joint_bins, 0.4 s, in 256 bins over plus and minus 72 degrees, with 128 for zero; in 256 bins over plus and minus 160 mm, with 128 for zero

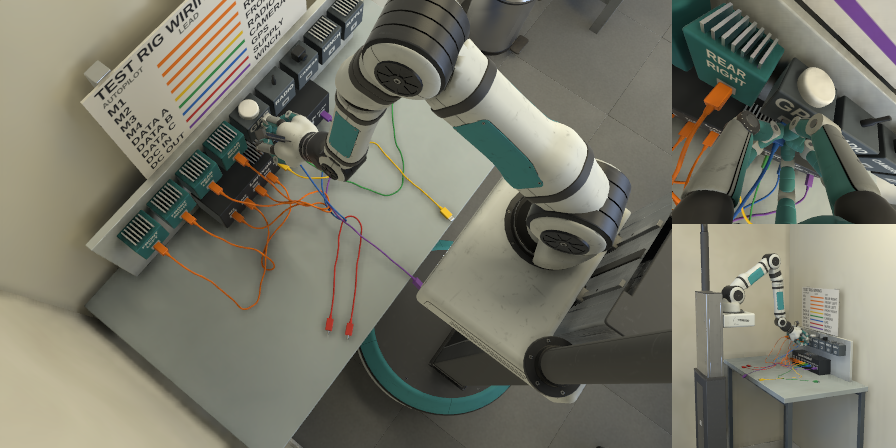R joints -13 48 126 15 -47 108, 617 76 1040, 79 -2 -61, -23 -94 -26, 6, tips 0 -10 140, 7 -2 139, 5 8 140, -4 14 142, -12 -11 142. Torso joints 918. Base. Camera 192 420 2126, 16 -24 -96, -79 -61 2

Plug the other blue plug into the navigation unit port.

129 126 124 129 140 125 0 128 128 128 128 128 128 128 128 128 128 128 128 128 128 128 128 128 128 128
